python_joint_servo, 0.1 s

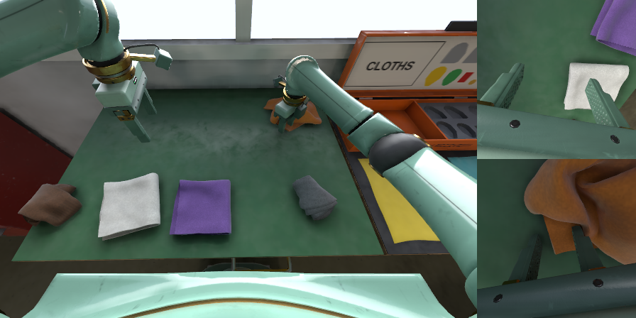R joints 70 18 -54 67 91 -122 37, 612 -173 815, 5 -5 -100, 66 -74 7, 40. L joints 100 49 -78 114 138 -124 25, 461 215 983, 0 0 -100, -99 -11 0, 80. Torso joints 259. Base. Head 0 57. Camera 170 0 1279, 54 0 -84, 0 -100 0
right.servo_j([1.222, 0.314, -0.941, 1.177, 1.587, -2.135, 0.641])
right.gripper.move(0.040)
left.servo_j([1.748, 0.860, -1.369, 1.987, 2.402, -2.172, 0.428])
left.gripper.move(0.080)
torso.move(0.259)
base.move(0.000, 0.000, 0.000)
head.move(0.001, 0.999)

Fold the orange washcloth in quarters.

right.servo_j([1.222, 0.312, -0.941, 1.172, 1.585, -2.132, 0.637])
right.gripper.move(0.036)
head.move(0.004, 0.997)
